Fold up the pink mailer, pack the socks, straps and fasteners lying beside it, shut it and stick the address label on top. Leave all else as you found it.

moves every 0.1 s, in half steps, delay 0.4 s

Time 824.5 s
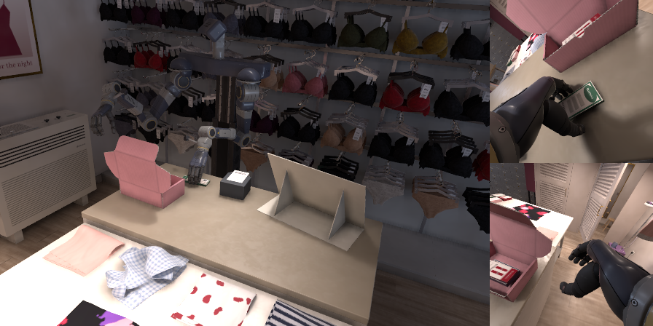C524 R349641632530590467456482412052t515513624i520581625m504581625r488581621l473583609e373654719 L452696635500600500529500596074t515497624i521407626m504409625r488410621l472409608e507669718

Lt500496500i500503500m500505500r500505500l500505500
Lt500496500i500503500m500505500r500505500l500505500
Lt500496500i500503500m500505500r500505500l500505500
Lt500501500i500504500m500501500r500505500l500505500
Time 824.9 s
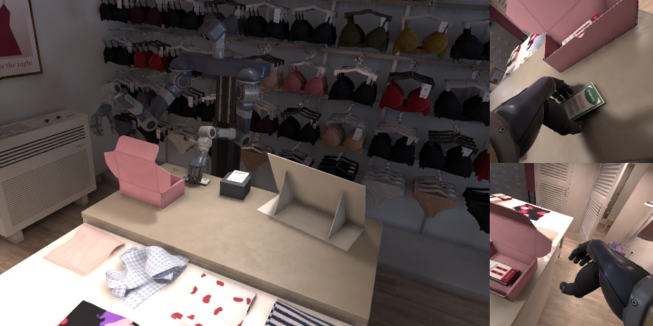C524 R349641632530590467456482412052t515513624i520581625m504581625r488581621l473583609e373654719 L452696635500600500529500596063t515491624i521411626m504415626r488416621l472416609e507669718

Lr500499500l500505500
Li500504500r500499500l500505500
Li500504500l500505500
Li500504500l500505500
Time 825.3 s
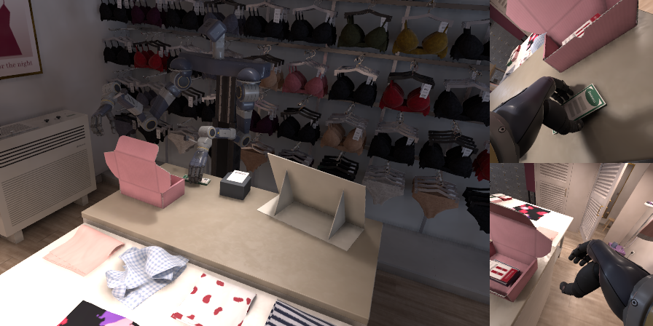C524 R349641632530590467456482412052t515513624i520581625m504581625r488581621l473583609e373654719 L452696635500600500529500596056t516488624i521414626m504420626r488422621l472422609e507669718

Li500505500l500505500
L502484499i500505500l500505500
L502464499t500496500i500501500m500501500l500493500
L502450499t500490499i500502499m500503499r500501500
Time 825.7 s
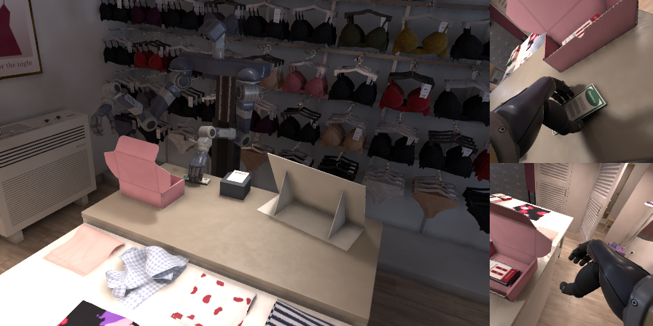C524 R349641632530590467456482412052t515513624i520581625m504581625r488581621l473583609e373654719 L452696635500600500529500596055t516489624i521419626m504420626r488422622l472429609e507669718

L504450501t500485499i500504499m500504499e508510452
L505452504t501486499i500507499r500502500e480502483
L503452503t501486499i500509499m500506499l501500500e452494508
L499456502e442490518
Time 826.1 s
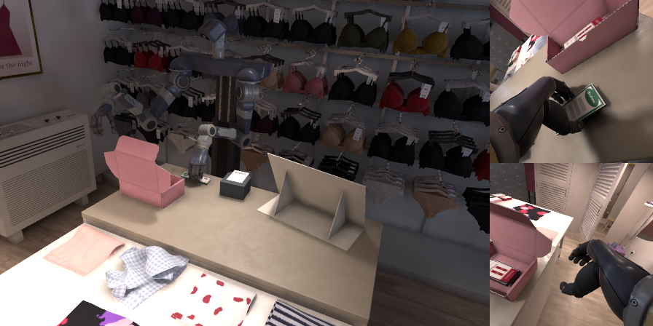C524 R349641632530590467456482412052t515513624i520581625m504581625r488581621l473583609e373654719 L452693635500600500529500596054t515490624i521422626m504421626r488422622l472432609e508670714

L500474500r500502500l500501500
hold
hold
L502500501
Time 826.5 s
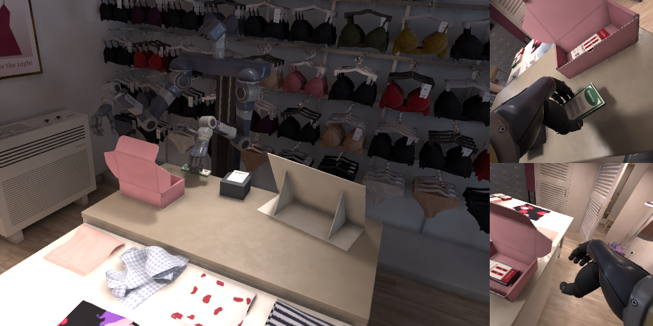C524 R350641632530590467456482412052t515513624i520581625m504581625r488581621l473583609e373654719 L453682635500600500528500596050t515486624i521421625m504421625r488423622l472425609e505671709

hold
hold
L504500501
L508500500499498502500
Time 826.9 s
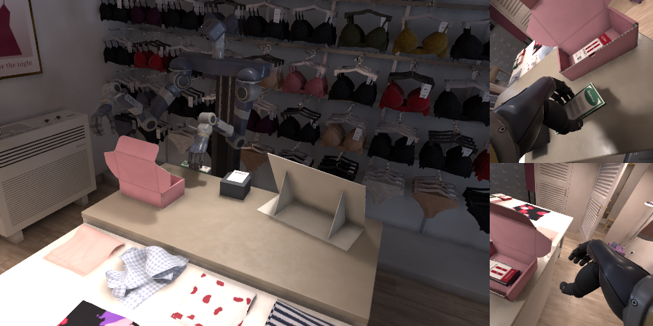C524 R349641632530590467456482412052t515513624i520581625m504581625r488581621l473583609e373654719 L452679635500600500529500596050t516487625i521422625m504422625r488424622l472426609e500670711

L513502500e529508482
L515502498498500501500e542510471
L518502497498500501500e550510465
L520500498498498501500e556506459
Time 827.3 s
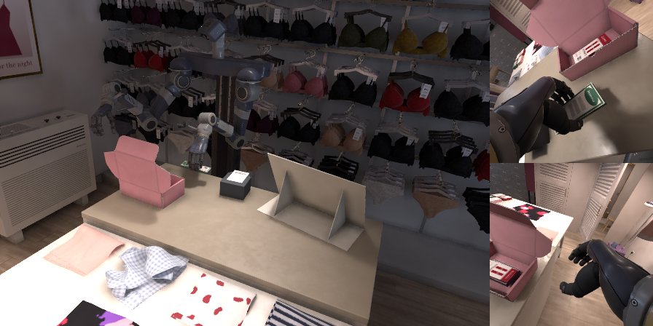C524 R349641632530590467456482412052t515513624i520581625m504581625r488581621l473583609e373654719 L452679634500600500529500596050t516487625i521422625m504422625r488424622l472426609e500670711

L521496494497498503500e561502450
L519492491495500503500e564498440
L519490491495500503500e564492434
L517484491495500503500e562486427
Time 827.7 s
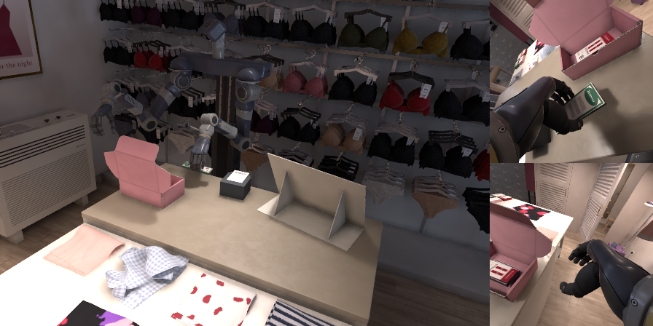C524 R349641632530590467456482412052t515513624i520581625m504581625r488581621l473583609e373654719 L455679634499600498528502596050t516487625i521422625m504422625r488425622l472426609e509672705

L516480488495500503500e557480423
L512476489495500503500e550474423
L507474490495500503500e542468425
L504474493495502503500e535466431
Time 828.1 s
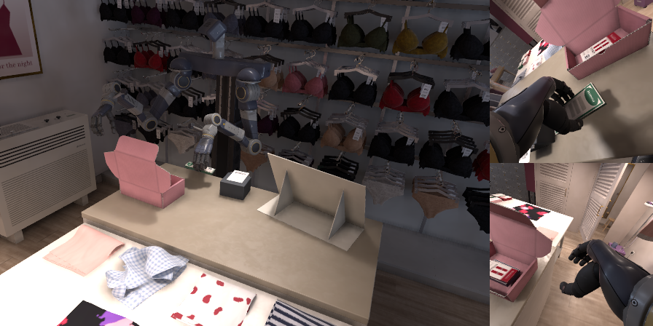C524 R349641632530590467456482412052t515513624i520581625m504581625r488581621l473583609e373654719 L458678632498600495527505596050t516487625i521422625m504422625r488425622l472426609e523671692

L504476495495502503500e527468439
L504478495e520472448
L501482496498500501500e513476458
L501488498498500501500e509482471
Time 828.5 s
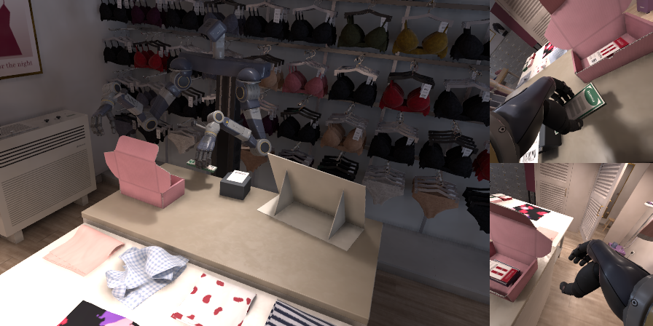C524 R350641632530590467456482412052t515513624i520581625m504581625r488581621l473583609e373654719 L460673629496599491527510596050t516487625i521422625m504422625r488425622l472426609e535665676

L502494501e506490487
L501496502e502498494
hold
hold
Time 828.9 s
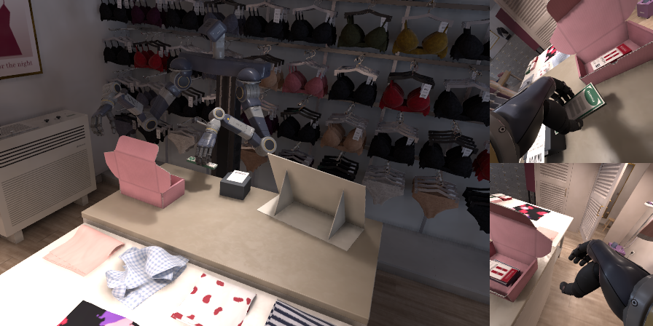C524 R350641632530590467456482412052t515513624i520581625m504581625r488581621l473583609e373654719 L461669627494599488528513595050t516487625i521422625m504422625r488425622l472426609e540659664

hold
hold
hold
L499500502
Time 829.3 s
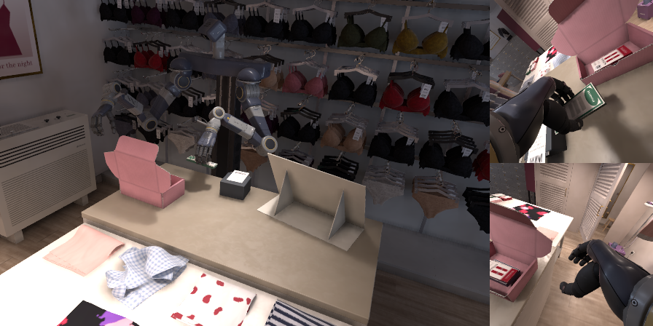C524 R350641632530590467456482412052t515513624i520581625m504581625r488581621l473583609e373654719 L461667627494599488528514595050t516487625i521422625m504422625r488425622l472426609e540658662

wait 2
L478498489500504500500
L454498473502506499500
L434496463505506497500
L419494457505508497500e432468427
L408496453505510497500e428458426
